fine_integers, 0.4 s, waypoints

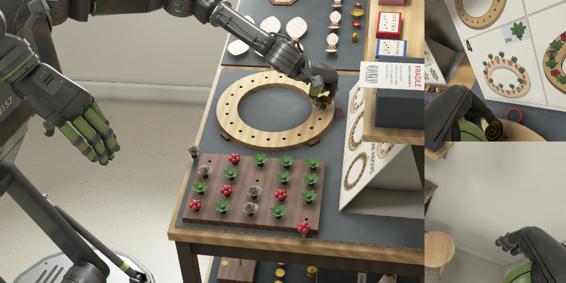R 446 -228 499, 0 0 -100, 100 0 0, 96, tips 15 -12 123, 21 106 124, 4 106 125, -13 107 122, -28 104 102. L 605 484 50, 2 4 -100, -52 -85 -5, 5, tips 15 -32 123, 16 -60 125, 7 -45 65, -10 -42 58, -22 -41 53. Base. Camera 1036 -837 1217, -37 63 -68, 90 43 -9
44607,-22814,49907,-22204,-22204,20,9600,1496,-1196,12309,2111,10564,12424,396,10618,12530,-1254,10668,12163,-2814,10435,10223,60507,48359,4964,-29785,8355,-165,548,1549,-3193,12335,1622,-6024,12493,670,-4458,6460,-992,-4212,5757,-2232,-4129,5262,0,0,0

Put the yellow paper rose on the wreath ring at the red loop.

44606,-22828,49907,-22200,-22200,0,9600,1493,-1193,12310,2113,10562,12425,394,10616,12531,-1256,10666,12164,-2816,10434,10224,60489,48327,4416,-29789,8360,-167,0,1591,-3693,12225,1655,-5565,12382,651,-4483,6530,-1025,-4262,5796,-2145,-4130,5259,6,27,1
